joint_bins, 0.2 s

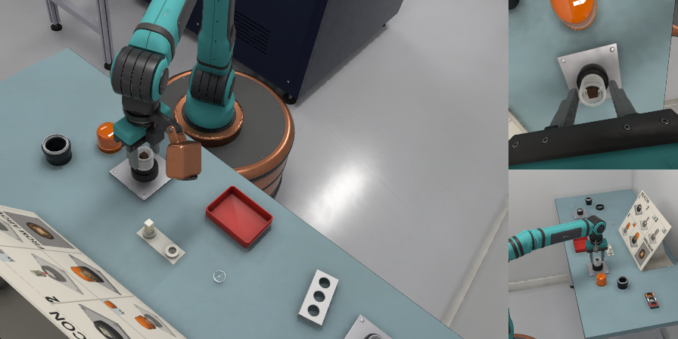R joints -36 1 100 0 79 -65, 553 355 66, 0 0 -100, -98 -18 0, 49. Camera 876 900 854, -49 -38 -78, -74 65 15

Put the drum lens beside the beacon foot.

128 128 130 127 127 128 109
